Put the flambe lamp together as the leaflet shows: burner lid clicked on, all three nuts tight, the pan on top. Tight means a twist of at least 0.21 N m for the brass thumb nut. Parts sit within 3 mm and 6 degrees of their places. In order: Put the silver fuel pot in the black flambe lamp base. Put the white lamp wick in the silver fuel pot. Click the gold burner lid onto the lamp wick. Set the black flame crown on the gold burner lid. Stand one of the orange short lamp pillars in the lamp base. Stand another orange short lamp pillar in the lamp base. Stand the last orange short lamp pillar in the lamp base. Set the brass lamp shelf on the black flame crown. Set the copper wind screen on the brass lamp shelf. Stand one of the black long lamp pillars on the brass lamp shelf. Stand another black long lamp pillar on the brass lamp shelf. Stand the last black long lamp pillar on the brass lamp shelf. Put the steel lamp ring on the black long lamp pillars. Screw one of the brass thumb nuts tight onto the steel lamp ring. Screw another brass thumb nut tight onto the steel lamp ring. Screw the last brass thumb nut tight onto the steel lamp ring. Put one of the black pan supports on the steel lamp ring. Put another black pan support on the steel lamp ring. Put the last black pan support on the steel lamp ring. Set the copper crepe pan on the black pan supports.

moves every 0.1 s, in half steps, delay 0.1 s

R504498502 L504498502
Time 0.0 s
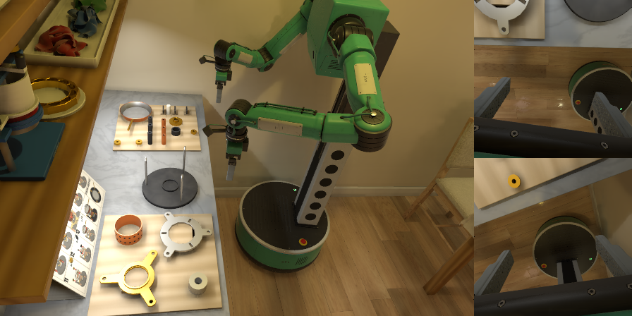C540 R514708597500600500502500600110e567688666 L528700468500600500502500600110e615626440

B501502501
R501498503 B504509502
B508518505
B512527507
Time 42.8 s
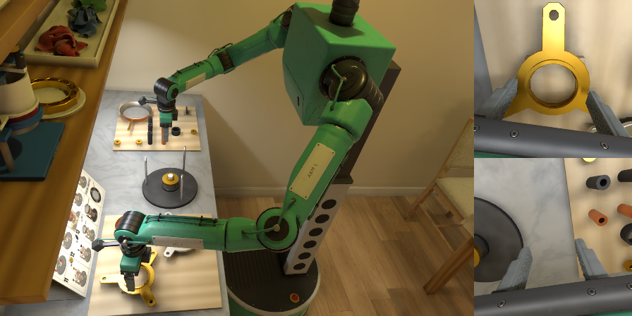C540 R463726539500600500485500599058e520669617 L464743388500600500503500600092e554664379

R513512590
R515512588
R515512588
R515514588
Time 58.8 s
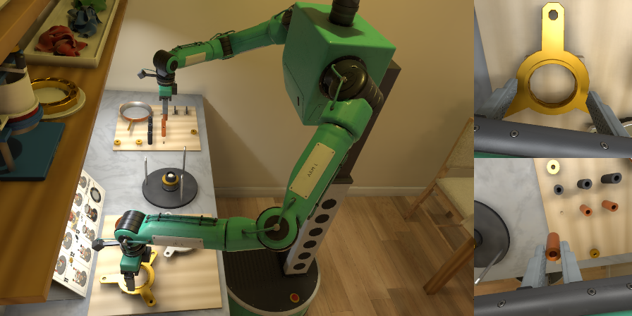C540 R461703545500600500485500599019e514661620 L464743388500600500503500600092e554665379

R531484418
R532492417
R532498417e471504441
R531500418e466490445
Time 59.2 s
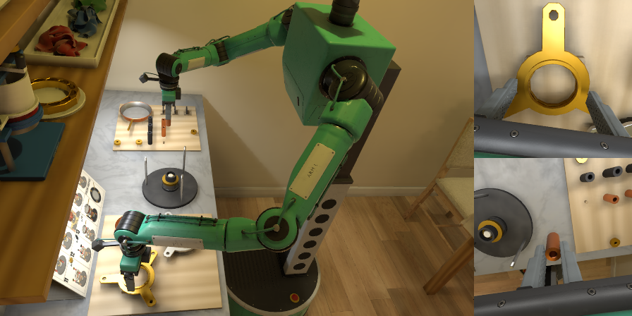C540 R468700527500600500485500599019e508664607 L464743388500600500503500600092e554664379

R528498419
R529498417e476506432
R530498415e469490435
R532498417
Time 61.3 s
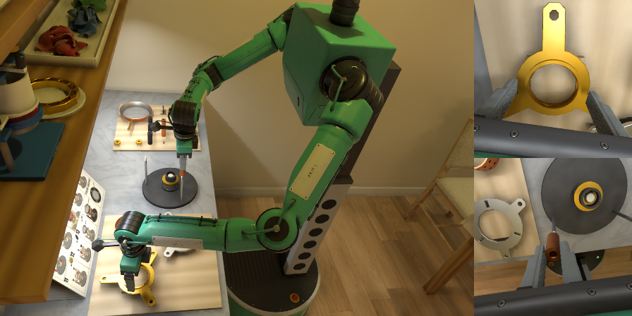C540 R487706470500600500485500599019e501666561 L464744388500600500503500600092e554664379

R502498504
hold
R502498504
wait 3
R502500504
R502502504
R502502504
R503502502
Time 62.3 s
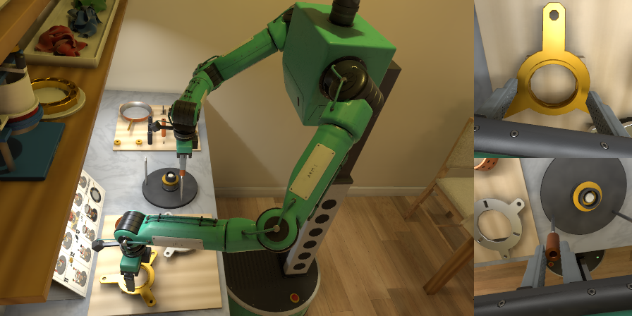C540 R487706470500600500485500599019e502667561 L464744388500600500503500600092e554664379

R503504502
R503504502
R502506501
R502508501
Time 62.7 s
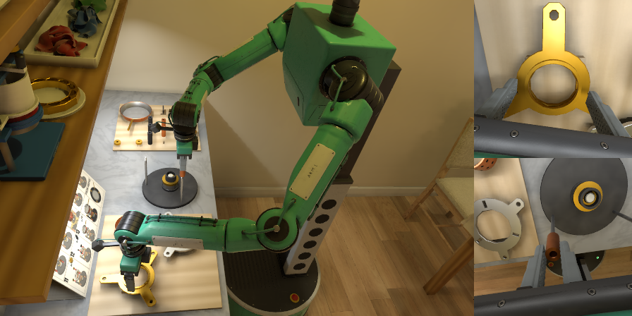C540 R487708470500600500485500599019e502667561 L464744388500600500503500600092e554664379

R503508502e497496500
R503508502
R502510504
R502514504
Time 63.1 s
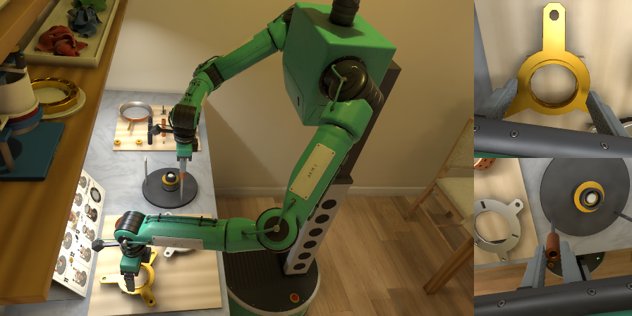C540 R487710470500600500485500599019e502667562 L464744388500600500503500600092e554664379

R502518504
R502522501
R502524501
R502526501
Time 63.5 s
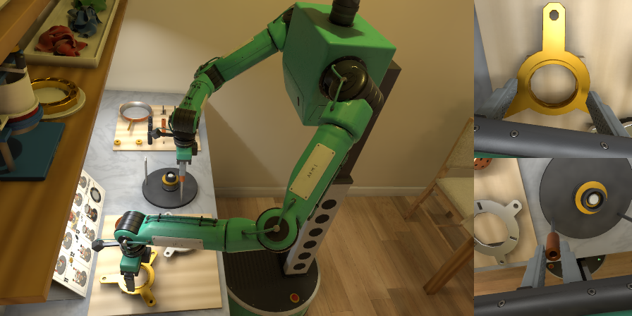C540 R487716470500600500485500599019e503669562 L464744388500600500503500600092e554664379

R502530501
R503534502
R502534504
R502534504
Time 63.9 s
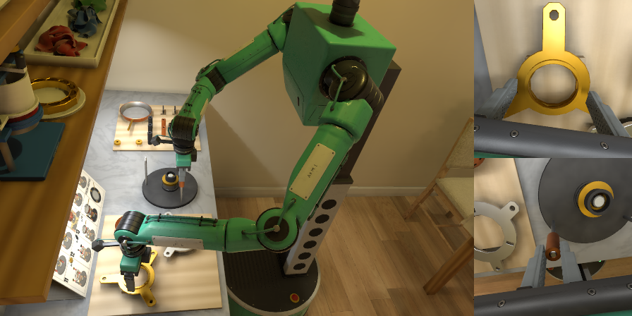C540 R487722470500600500485500599019e506671562 L464744388500600500503500600092e554664379

R503534502
R502532501
R502530501
R503528502
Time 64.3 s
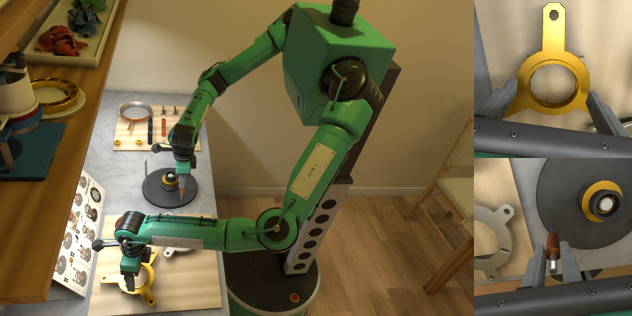C540 R487730470500600500485500599019e508674561 L464744388500600500503500600092e554664379

R502524504
R502520504
R503516502
R503512502
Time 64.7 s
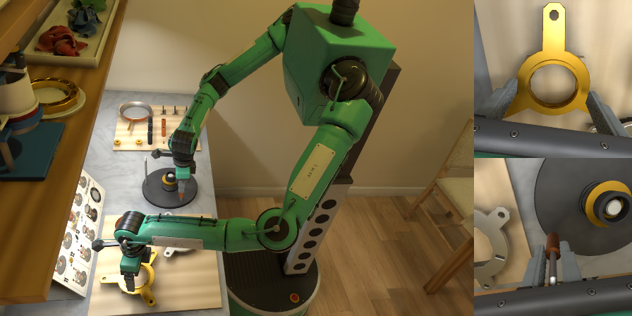C540 R487736470500600500485500599019e509675561 L464744388500600500503500600092e554664379

R503508502
Re495494496
hold
hold
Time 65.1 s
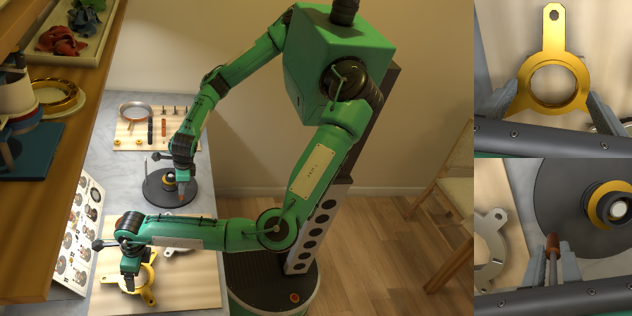C540 R487737470500600500485500599019e509675561 L464743388500600500503500600092e554664379

hold
R502498504500500500517
hold
hold
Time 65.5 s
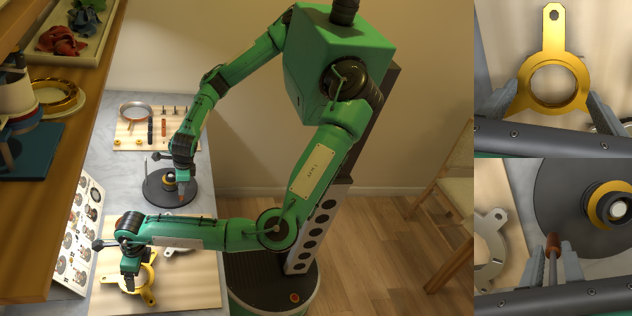C540 R487737470500600500485500599036e509675561 L464744388500600500503500600092e554664379

R502498501
R502494501
R502488501
R500478503
